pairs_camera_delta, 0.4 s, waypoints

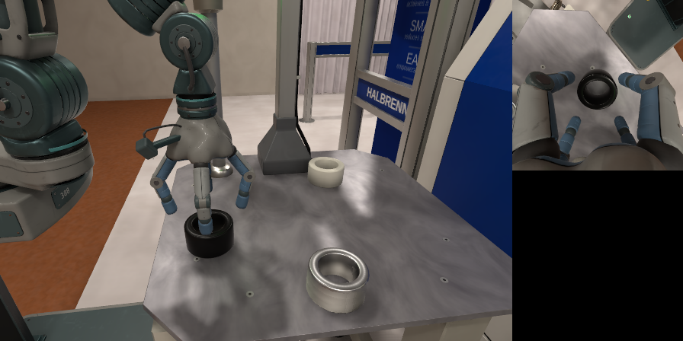R -87 56 533, 1 89 45, -13 -45 88, 105, tips 0 -64 158, 60 0 158, 0 60 158, -60 0 158. Camera 380, -1 -89 -45

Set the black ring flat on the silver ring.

position x=+0 y=+1 z=+0 rotation rx=+0.0 ry=+0.1 rz=-0.1 grip=+16 thumb thumb_x=+0 thumb_y=-7 thumb_z=-1 index index_x=+10 index_y=+0 index_z=-1 middle middle_x=+0 middle_y=+10 middle_z=-1 ring ring_x=-10 ring_y=+0 ring_z=-1
